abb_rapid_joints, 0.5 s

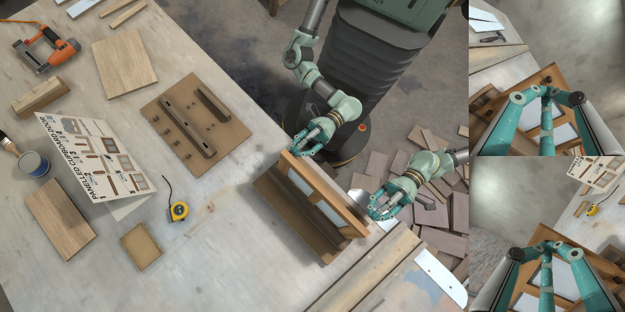R joints 39 1 -68 88 -20 -104 -68, 616 3 267, 96 -27 1, 1 0 -100, 0, tips 0 -6 146, 5 3 147, -5 3 146. L joints 60 57 -93 96 -47 -45 -34, 657 298 263, 97 -26 -1, 1 0 100, 0, tips 0 5 147, 6 -3 147, -5 -4 147. Torso joints 488. Base. Camera 983 67 1157, -25 -23 -94, -58 81 -4
T_ROB_R: MoveAbsJ [38.9,0.6,-68.1,87.6,-20.4,-104.2,-68.3], vmax, fine, tool0;
T_ROB_R: g_MoveTo 0.0;
T_ROB_R: Set_thumb [0.0,-5.7,146.3];
T_ROB_R: Set_index [5.0,3.1,146.8];
T_ROB_R: Set_middle [-4.9,2.7,146.1];
T_ROB_L: MoveAbsJ [59.7,57.2,-93.3,95.9,-47.4,-44.5,-33.6], vmax, fine, tool0;
T_ROB_L: g_MoveTo 0.0;
T_ROB_L: Set_thumb [0.0,5.4,146.6];
T_ROB_L: Set_index [5.6,-3.4,146.8];
T_ROB_L: Set_middle [-5.0,-3.7,147.0];
Set_torso [488.2];
Set_base [0.0,0.0,0.0];

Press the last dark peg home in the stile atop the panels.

T_ROB_R: MoveAbsJ [39.8,0.8,-67.9,86.2,-20.2,-103.0,-68.0], vmax, fine, tool0;
T_ROB_R: g_MoveTo 38.3;
T_ROB_R: Set_thumb [0.0,20.0,128.4];
T_ROB_R: Set_index [-27.2,-15.6,116.9];
T_ROB_R: Set_middle [26.2,-15.0,117.7];
T_ROB_L: MoveAbsJ [59.7,57.0,-93.4,95.7,-47.5,-44.4,-33.5], vmax, fine, tool0;
T_ROB_L: g_MoveTo 34.6;
T_ROB_L: Set_thumb [0.0,-19.2,129.9];
T_ROB_L: Set_index [-24.5,14.1,120.3];
T_ROB_L: Set_middle [25.6,14.8,119.5];
